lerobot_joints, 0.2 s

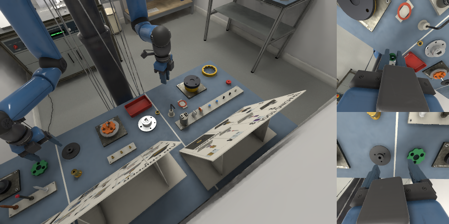R joints 36 1 103 0 -104 -47, 369 -427 86, 0 0 -100, 19 -98 -1, 80. L joints -10 -10 122 0 -112 39, 355 167 131, 0 0 -100, 49 -87 0, 21. Torso joints 820. Base. Camera 862 -121 680, -50 28 -82, 56 83 -5
{"right_j1.pos": 36.4, "right_j2.pos": 0.7, "right_j3.pos": 102.6, "right_j4.pos": 0.2, "right_j5.pos": -103.6, "right_j6.pos": -47.1, "right_grip.pos": 86, "left_j1.pos": -10.2, "left_j2.pos": -10.5, "left_j3.pos": 122.2, "left_j4.pos": -0.3, "left_j5.pos": -111.7, "left_j6.pos": 39.5, "left_grip.pos": 22, "t1.pos": 820.3, "forward.pos": 0.0, "left.pos": 0.0, "turn_left.pos": 0.0}

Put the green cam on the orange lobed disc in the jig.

{"right_j1.pos": 39.8, "right_j2.pos": 3.2, "right_j3.pos": 98.5, "right_j4.pos": 0.0, "right_j5.pos": -101.5, "right_j6.pos": -49.2, "right_grip.pos": 86, "left_j1.pos": -18.6, "left_j2.pos": -8.1, "left_j3.pos": 119.8, "left_j4.pos": 0.3, "left_j5.pos": -111.7, "left_j6.pos": 47.5, "left_grip.pos": 0, "t1.pos": 820.3, "forward.pos": 0.1, "left.pos": 0.0, "turn_left.pos": 0.0}
